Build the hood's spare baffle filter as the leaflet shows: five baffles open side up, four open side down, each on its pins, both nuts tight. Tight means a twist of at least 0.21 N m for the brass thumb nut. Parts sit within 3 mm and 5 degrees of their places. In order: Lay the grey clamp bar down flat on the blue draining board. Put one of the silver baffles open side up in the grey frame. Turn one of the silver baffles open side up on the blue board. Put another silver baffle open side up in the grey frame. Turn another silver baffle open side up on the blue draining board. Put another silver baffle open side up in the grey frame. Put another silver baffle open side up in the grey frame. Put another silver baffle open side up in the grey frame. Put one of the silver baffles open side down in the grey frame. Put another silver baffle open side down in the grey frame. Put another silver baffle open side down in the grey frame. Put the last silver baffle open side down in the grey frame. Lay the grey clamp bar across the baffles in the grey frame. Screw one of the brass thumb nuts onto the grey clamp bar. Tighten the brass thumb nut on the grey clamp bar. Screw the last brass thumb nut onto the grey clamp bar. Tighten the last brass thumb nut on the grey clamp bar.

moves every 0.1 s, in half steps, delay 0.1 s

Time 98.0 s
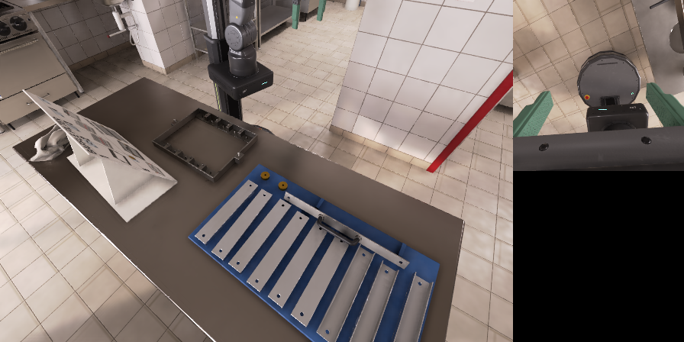C551 R544580486500600500419500441110e481504551

hold
B501501498
B504505492
R500500500 B509511484
B514517477
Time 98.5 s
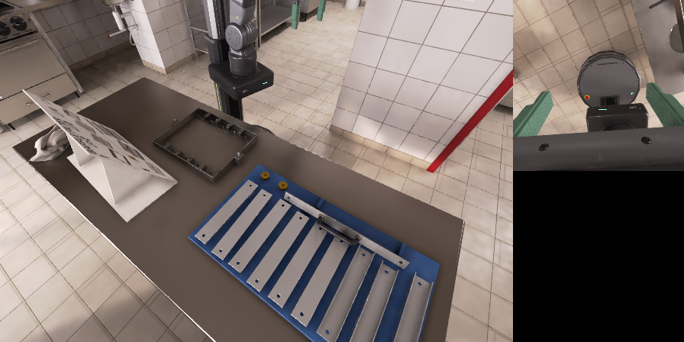C551 R544580484500600500418500443110e483504551

B519522469
B524526462
B528530455
B532534448
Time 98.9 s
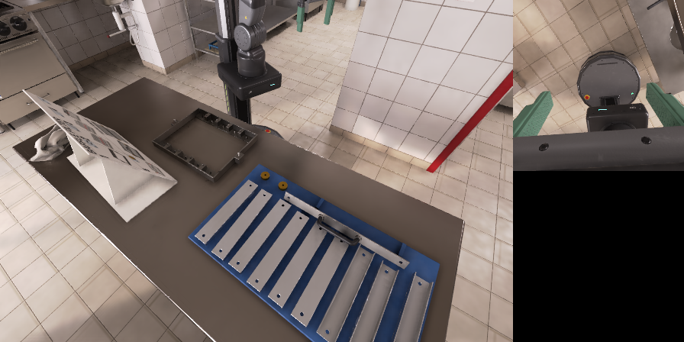C551 R550580474500600500412500452110e496504548

B535538442
R502500500 B539542437
B542545432
B545547428
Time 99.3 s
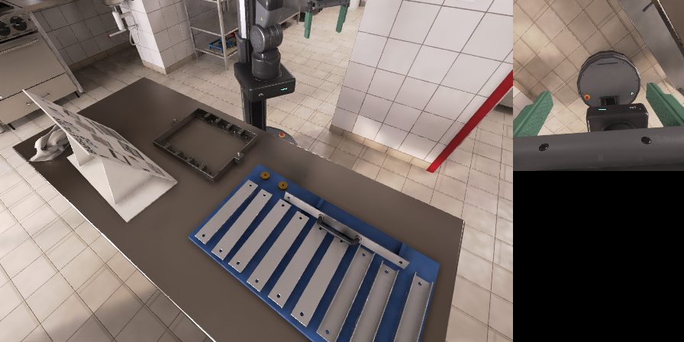C551 R555580458500600500405500469110e516504539

B547549425
B549550422
B550552420
B550552419
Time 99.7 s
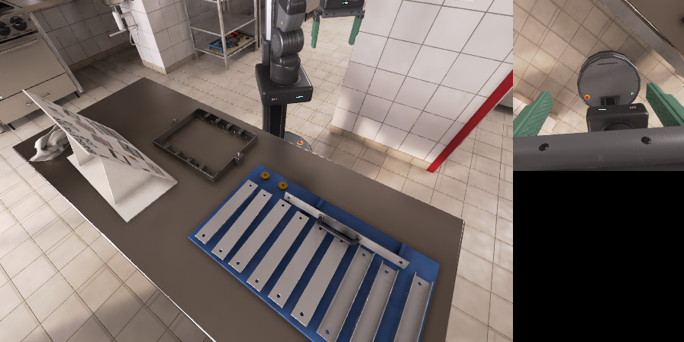C551 R557580435500600500400500492110e539504524

B550552419
B551552420
B550552421
B548550423
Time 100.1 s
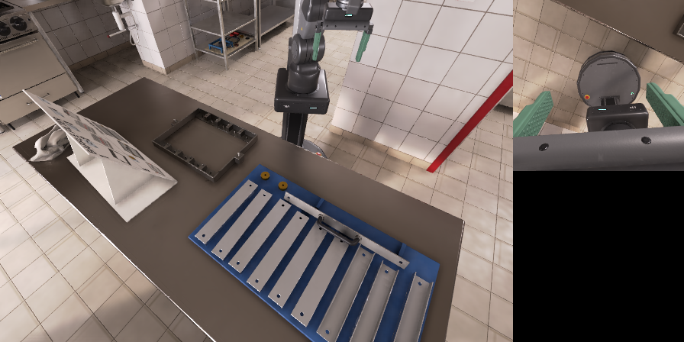C551 R554580412500600500401500516110e557504503

B546548426
B544546430
B541544434
B537540439
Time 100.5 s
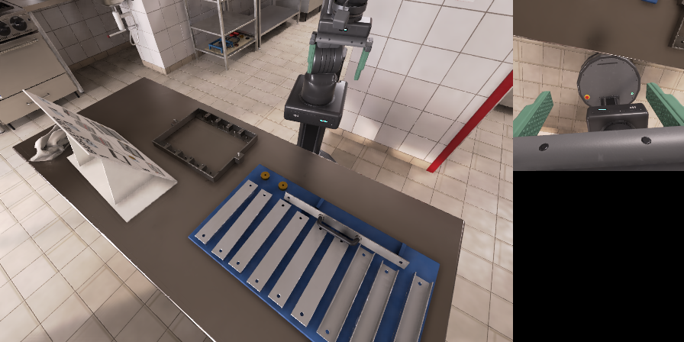C551 R547580392500600500407500537110e569504481

B534537444
B530533450
B526529457
B522524465
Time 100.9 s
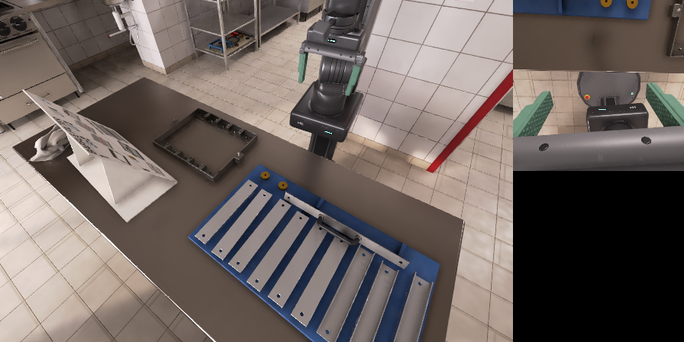C551 R539580380500600500414500551110e574504464

B517519472
B512514479
B507509487
hold
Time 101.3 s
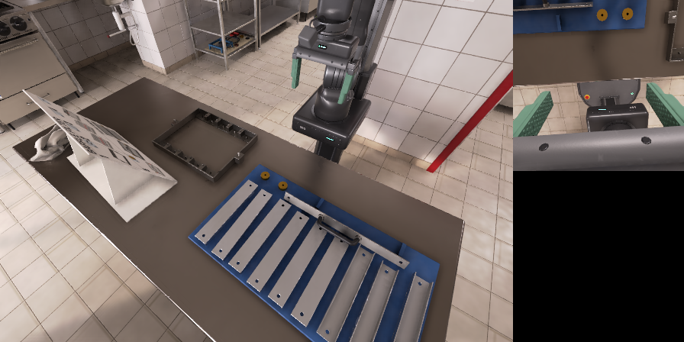C551 R535580375500600500417500556110e576504456

hold
hold
hold
hold
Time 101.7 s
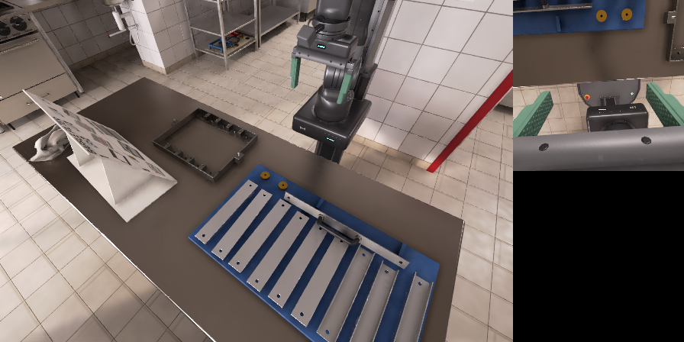C551 R535580375500600500417500556110e576504456

R505512487500488500460
R508528472500476500460
R509540459500468500460
R510546455500464500500
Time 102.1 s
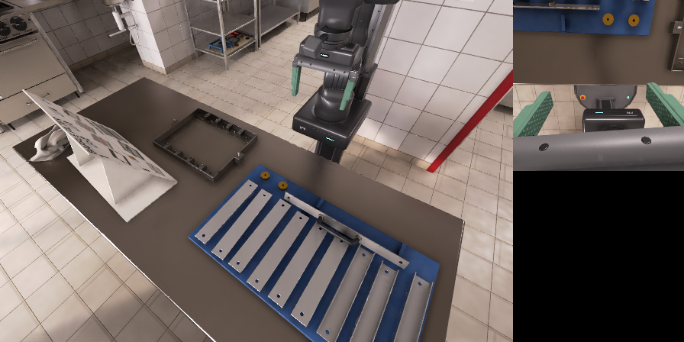C551 R537585370500600500410500543110e575504451

R512548452500462500500
R510550453500462500460
R510548453498462500460
R512548454498462500477
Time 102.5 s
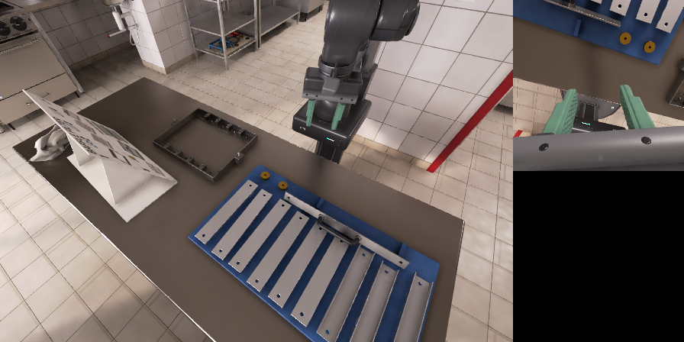C551 R539596359500600501401500516030e573506439

R513546456498462500500
R510546455500462500500
R510546455500462500500
R512548454500462498500
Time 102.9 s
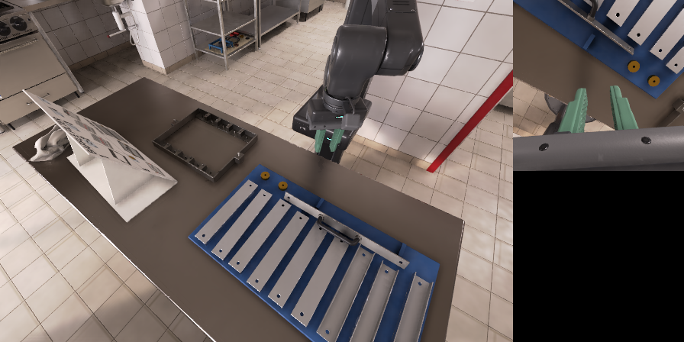C551 R541606349499600501401499487026e572509427

R513548456498462498500
R512548454498462500500
R510546455500464500500
R508544453500464500500
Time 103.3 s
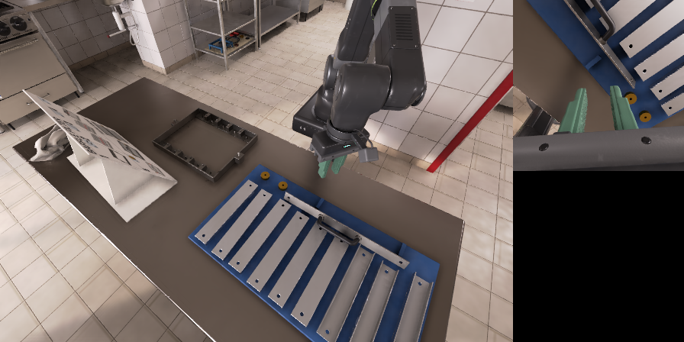C551 R544617339500600501409500460026e571514415

R508546453498462500500
R512548454498462500500
R513548456498462500500
R510548455500462500500
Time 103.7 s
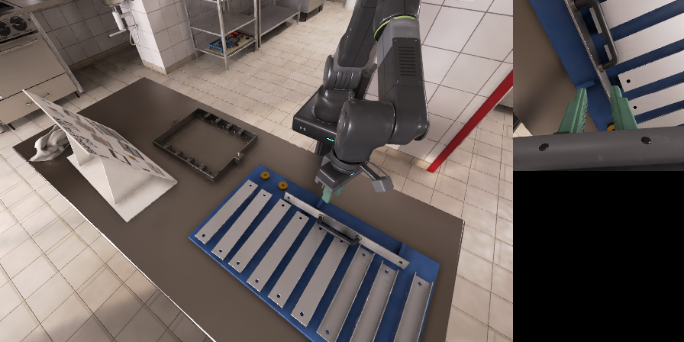C551 R546628328500600500424500435026e571520403

R510554453500464500500
R512560452498468498500
R511554465498478498500
R508540480498490500500
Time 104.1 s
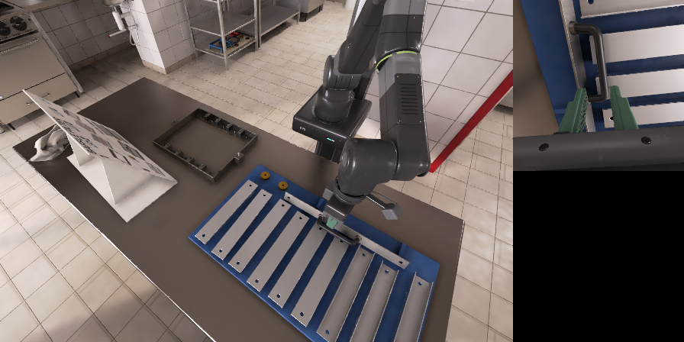C551 R549640318500600500441500420026e571529391

R504520491
hold
R498498502500500500500
hold
hold
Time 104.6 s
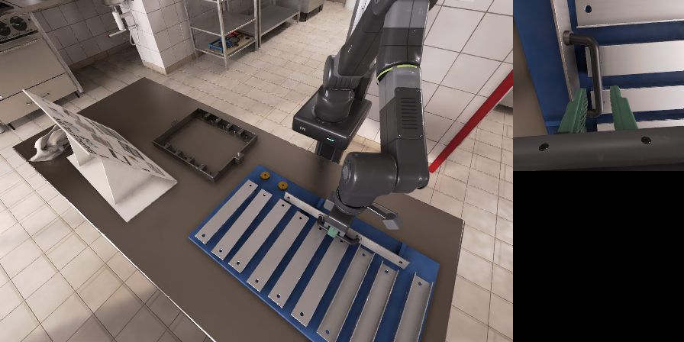C551 R549643317500600500442500419026e571530389

hold
hold
R499498504
R499498506
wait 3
R498500502509500494493
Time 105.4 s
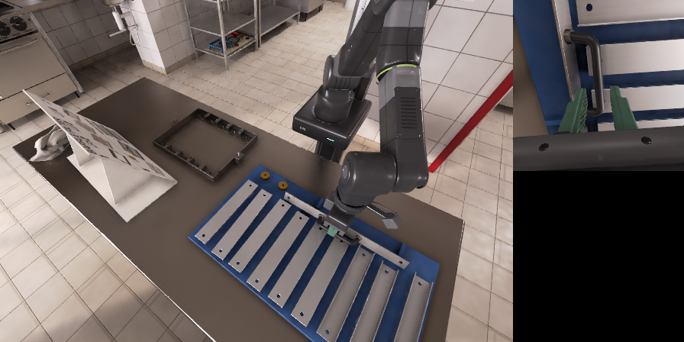C551 R549643317500600500442500419026e571530389

R498506500517500486500
R496510499523500483500
R498510500524500480500
R500512502523500483500
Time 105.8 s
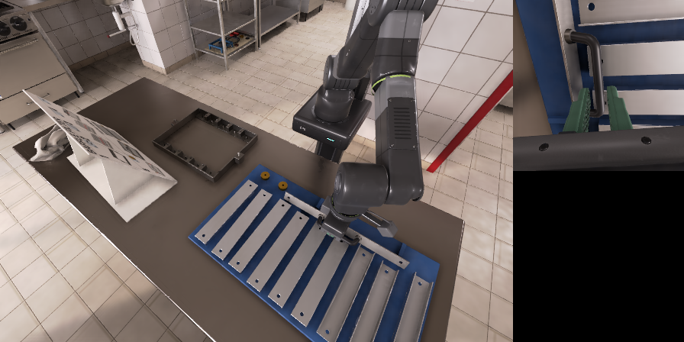C551 R549644317510599513442516420019e568537382

R503514503519500485500
R506520507512500491500
R504522509
R502514510
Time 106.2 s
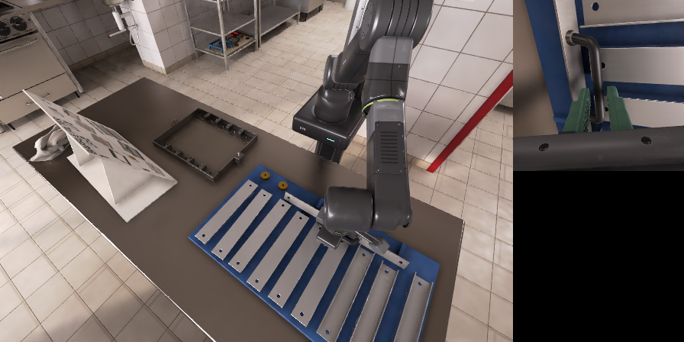C551 R550649317518595525445531423019e566543377

hold
hold
R498498500500500500481
hold
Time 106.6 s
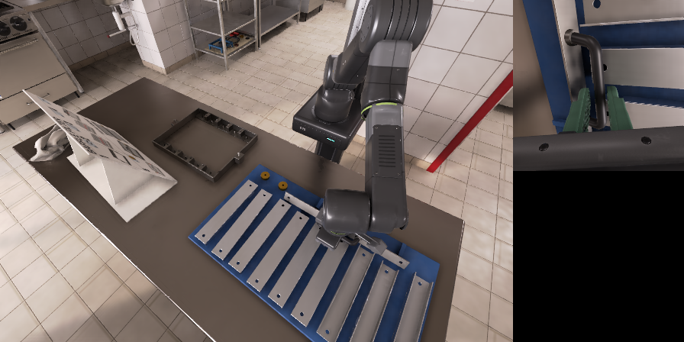C551 R550650318518595525445531423019e566544377

hold
R501498504
hold
hold
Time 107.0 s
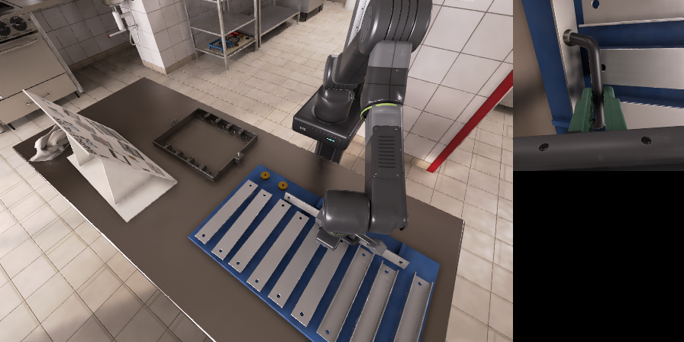C551 R550650318518595525445531423011e566544377

R500498502498500500500
R501492506491500506500
R504488507482500512500
R508484508479500515500
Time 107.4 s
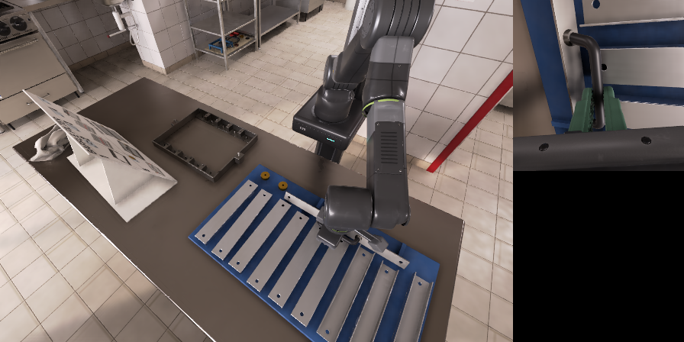C551 R550649318514597519443523421011e567539380

R510482508477500517500
R508482508479500515500
R506484509480500513500
R501490506488500509500
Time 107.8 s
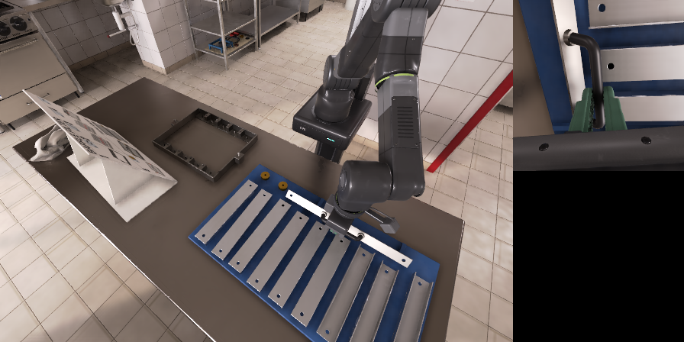C551 R552646319502600503442504419011e572531388

R501494504497500503500
hold
hold
R506490509493500506500
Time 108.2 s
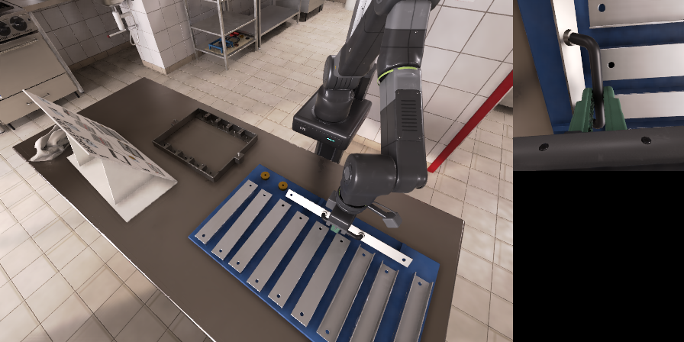C551 R552646320501600501442502419011e572530389

R511484514484500512500
R516482517481500515500
R514488517481500515500
R514492517481500515500
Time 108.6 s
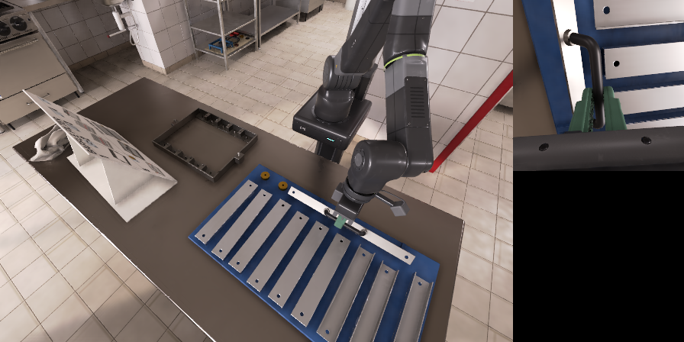C551 R555644322491599488442485420011e577524396

R514492517481500515500
R516494515481500515500
R516494515480500513500
R514494515480500513500
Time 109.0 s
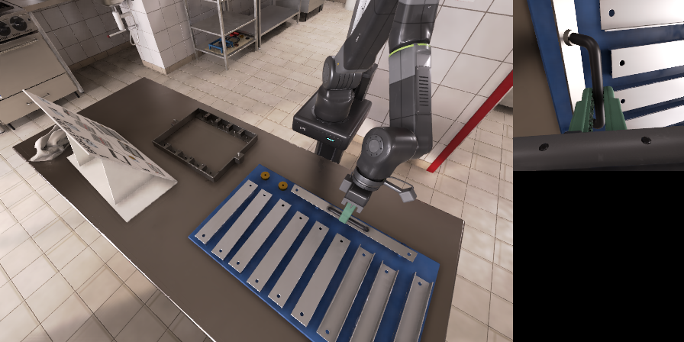C551 R558643325480595474444467424011e581521402

R514492515481500515500
R509498512483500514500
R510504510484500510500
R508506508
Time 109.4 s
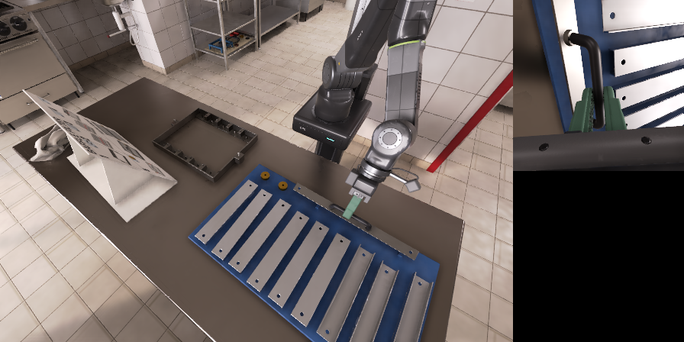C551 R560643327471588462448452429011e582519404

hold
hold
hold
R498498502498498500533
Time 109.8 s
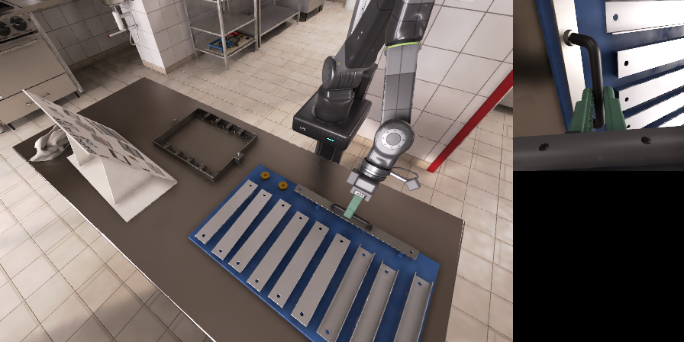C551 R561644327471588461448452429011e582519404

hold
R498498502500500500500
R500496502
hold
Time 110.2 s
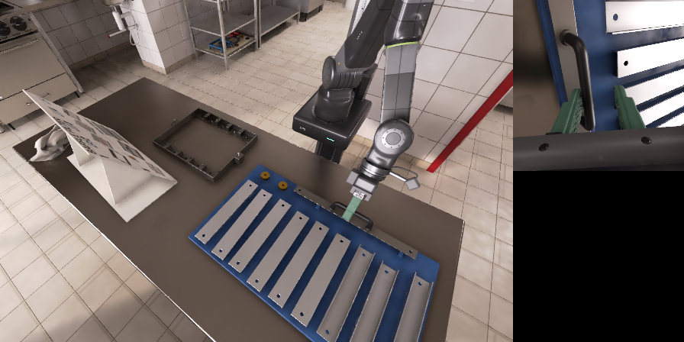C551 R561644327471587461449451429044e582519404

hold
R501496504
R507480511
R511464514500504500500
R517462502502514498500
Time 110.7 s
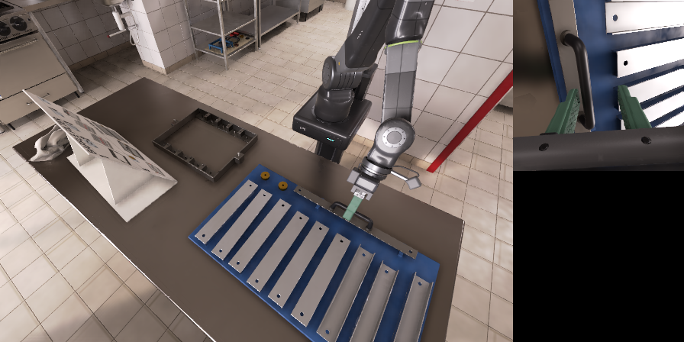C551 R562641328471587461449451429044e583517408

R523470485505526493500
R524484472508532490500
R524492468508534490500
R521494467506536490500
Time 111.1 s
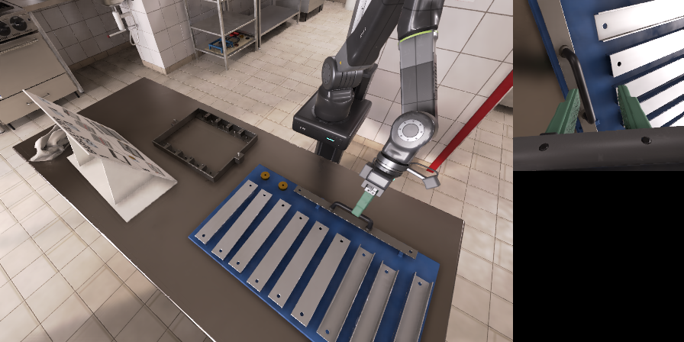C551 R567636325469590470433457439044e587519406

R521494467506536490500
R523494466506534490500
R523494466506534490470
R526496468504534489500
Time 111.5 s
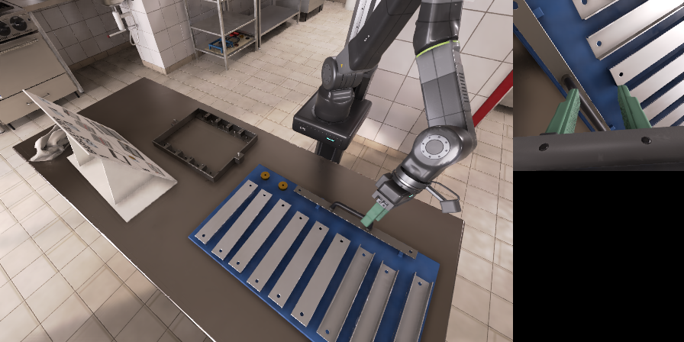C551 R572635317469594483417465457044e590524398

R525498466504534489500
R525500466502534489500
R525502464502534489500
R525504464499534488500
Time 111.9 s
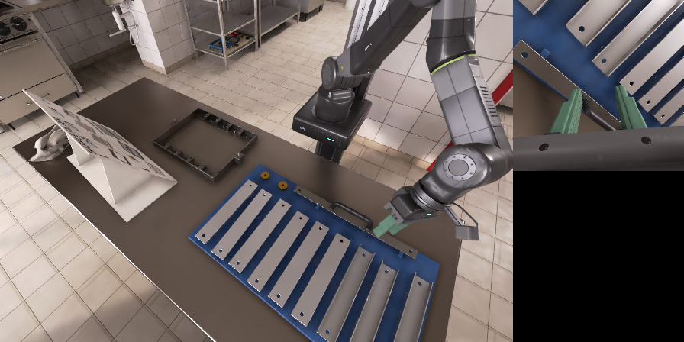C551 R577635309474596493406473480017e592530390

R525504464497534488500
R525504464497534488500
R525504464497536488500
R525506464497536488500
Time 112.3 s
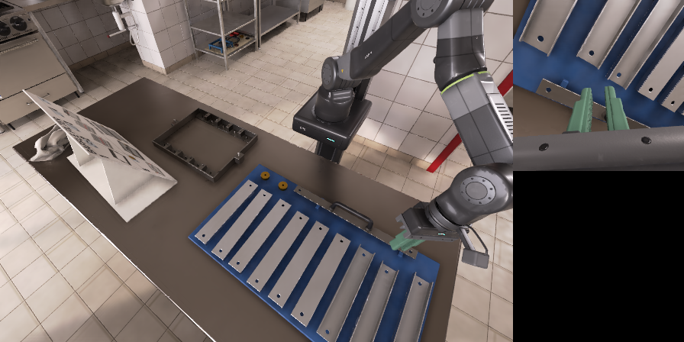C551 R583636300481598498402481505014e593537383

R525504464497534488500
R525504464497534488500
R525504464497534488500
R525506464497534488500
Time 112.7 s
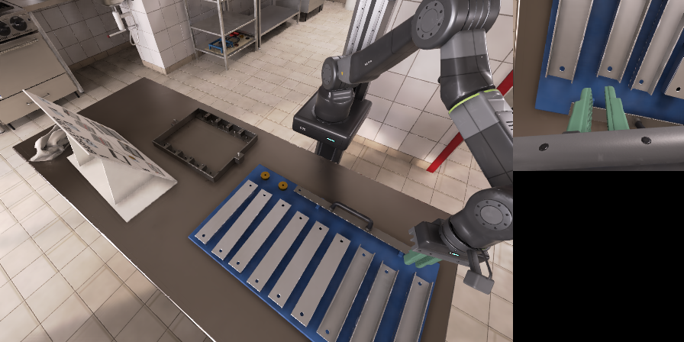C551 R589638292489599500405489531014e594545377

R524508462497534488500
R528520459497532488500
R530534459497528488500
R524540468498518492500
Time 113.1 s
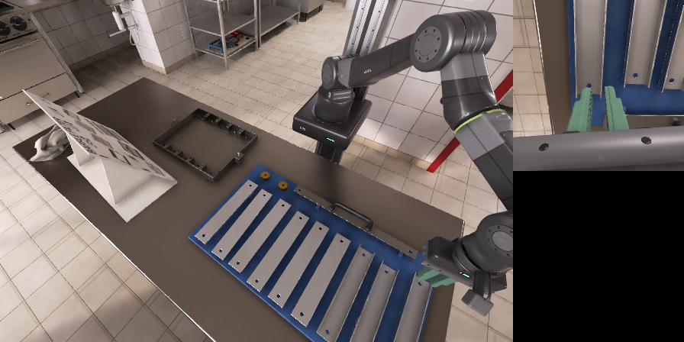C551 R595642283497600501415498553014e595555370

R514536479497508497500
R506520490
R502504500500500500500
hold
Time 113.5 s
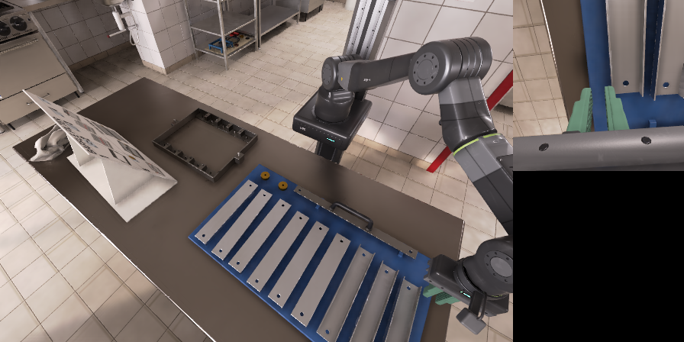C551 R597648278500600500419500558014e596560367

hold
R481500496
R465502491
R461508488498498500500
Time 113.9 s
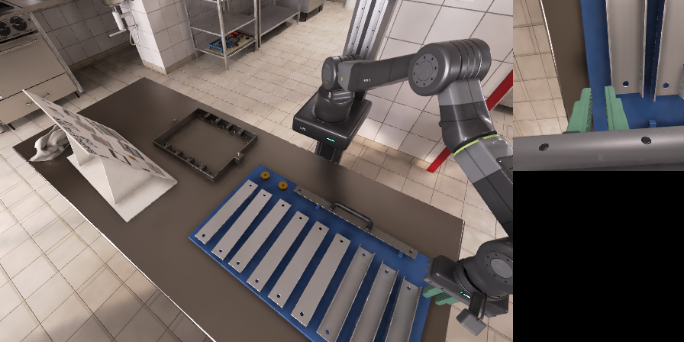C551 R595648278500600500419500558014e594561366

R469512489
R480522494
R492526500
R498516502
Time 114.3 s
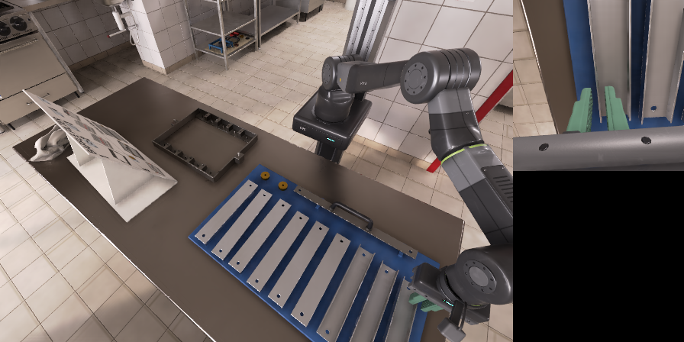C551 R589652275500600500418500557014e592565364

R499504504
hold
R500498502500500500486
R500498502
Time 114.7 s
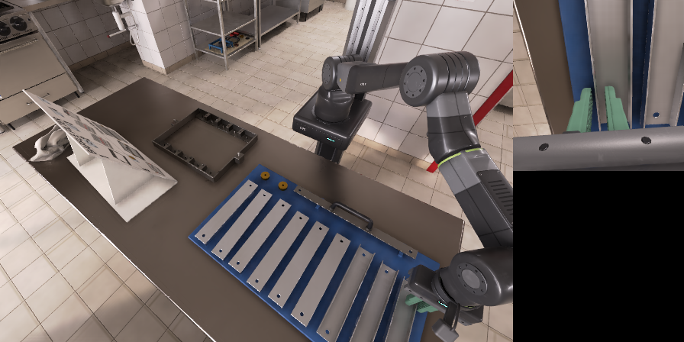C551 R589654275499600500418500557014e592565364

hold
hold
hold
hold
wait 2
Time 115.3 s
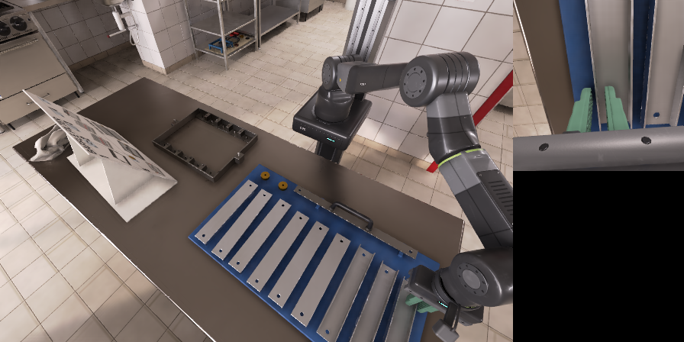C551 R589654275499600500418500557012e592565364

hold
hold
R500494502
R500480502
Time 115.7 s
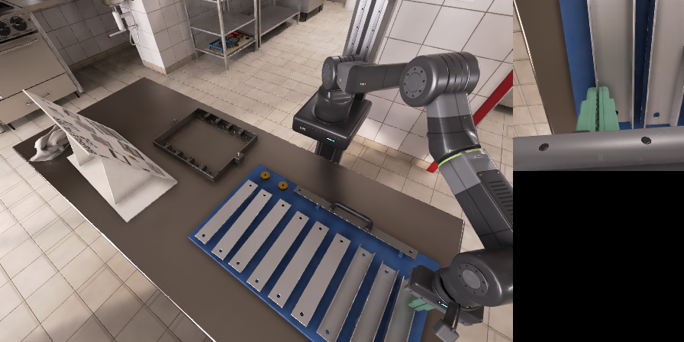C551 R589654275499600500418500557001e592565364

R498462502
R498442502
R498430502
R499440504
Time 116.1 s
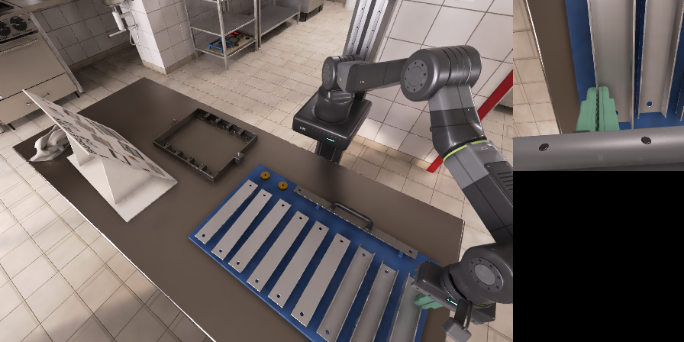C551 R589643275500600500418500557001e592561366

R499458504
R498478502
hold
hold
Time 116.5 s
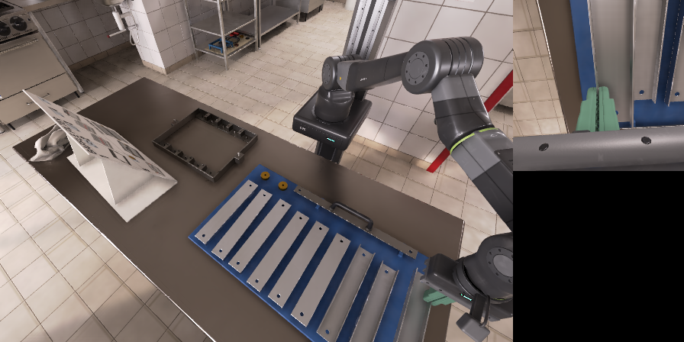C551 R589638275500600500418500557001e592559367

hold
R486498520
R467498538
R448494561
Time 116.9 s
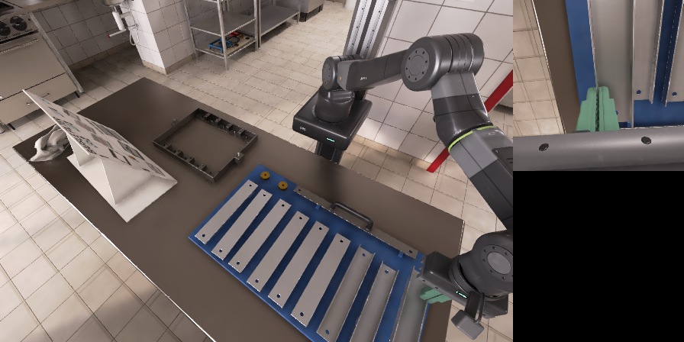C551 R586638279500600500418500557001e590555369

R435496578
R427496586
R425498586
R425498586
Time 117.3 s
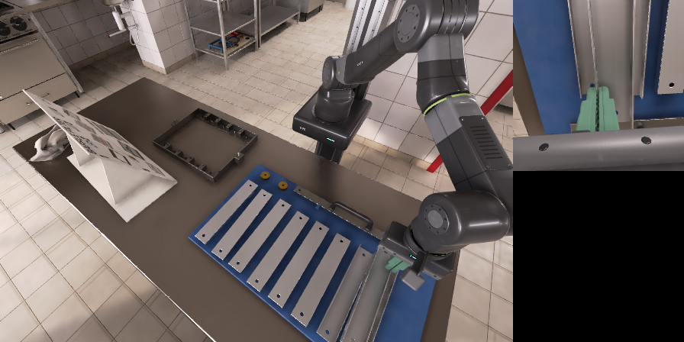C551 R571638296500600499418500557001e582539380

R425496588
R425496586500500500500
R425496586
R425496584
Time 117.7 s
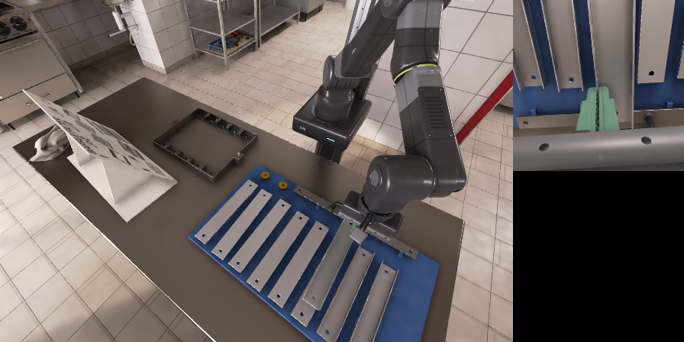C551 R555638314500600499418501557001e574529390

R427496584
R425496584
R423496585
R422496583
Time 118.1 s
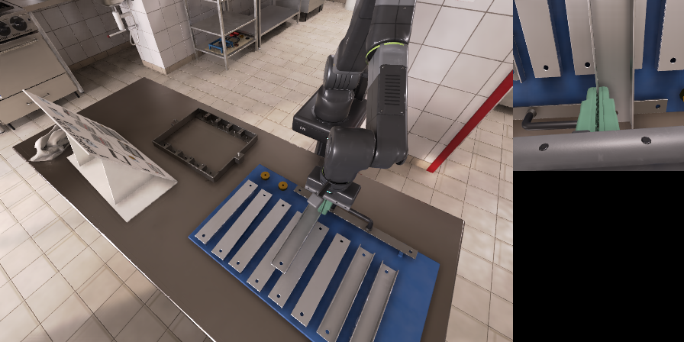C551 R538638332500600499418501557001e567522400

R424496582
R425496584
R425496586
R425498586
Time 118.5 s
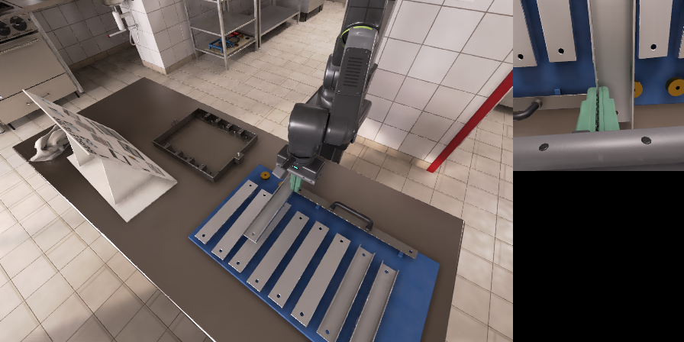C551 R522637350500600499418501557001e559518409

R425500586
R425500586
R427498586
R427498586
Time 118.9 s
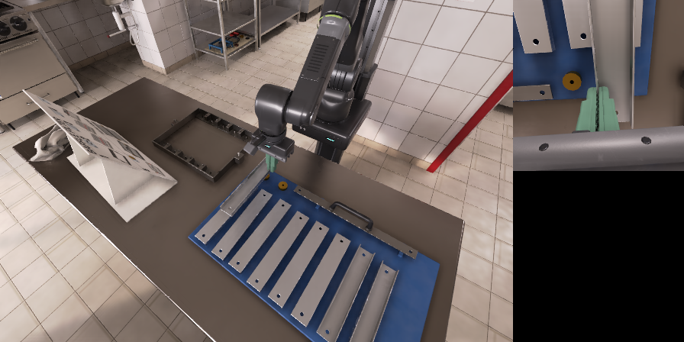C551 R505637368500600499418501557001e552516417

R427498586
R429500586
R429500586
R428500584
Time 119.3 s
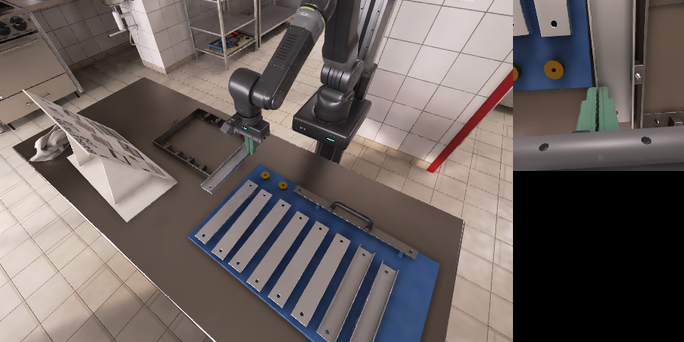C551 R490638387501600499418501557001e545515424

R427500584
R425500586
R425498586
R427496586
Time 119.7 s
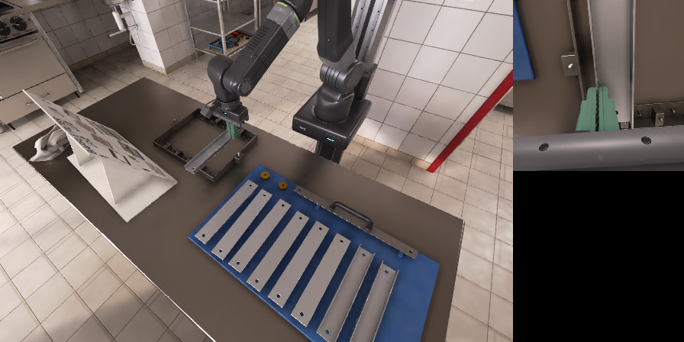C551 R473638405501600499418501557001e536516431

R428496584
R428496582
R426498580
R424498581500498502500
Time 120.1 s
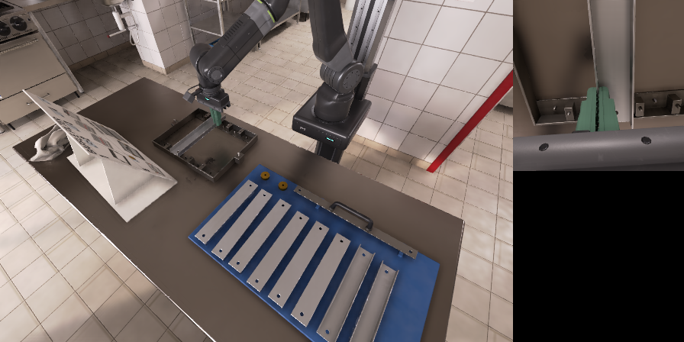C551 R457638423500600499418501557001e527519437

R426502580
R429506577
R437512574
R457522555
